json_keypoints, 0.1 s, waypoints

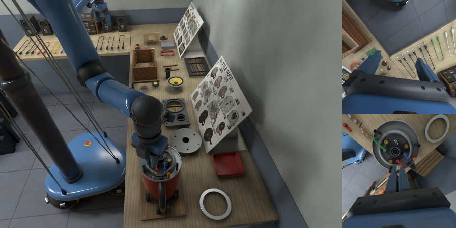R 47 -720 258, 0 1 -100, 28 -96 0, 8. L 520 309 270, 0 0 -100, -16 99 0, 94. Base. Camera -175 -1028 841, 50 50 -70, 71 -71 0
{"right": {"points": [46.5, -720.4, 377.5, 43.0, -706.1, 257.6, 51.0, -733.4, 257.5]}, "left": {"points": [520.4, 308.9, 390.3, 511.3, 365.1, 270.3, 529.4, 252.5, 270.4]}, "base": [0.0, 0.0, 0.000]}

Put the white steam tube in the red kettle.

{"right": {"points": [28.8, -732.5, 371.2, 26.8, -722.7, 251.2, 30.8, -742.3, 251.2]}, "left": {"points": [520.6, 308.6, 390.1, 511.9, 364.9, 270.1, 529.1, 252.2, 270.1]}, "base": [-0.5, 0.1, 0.000]}
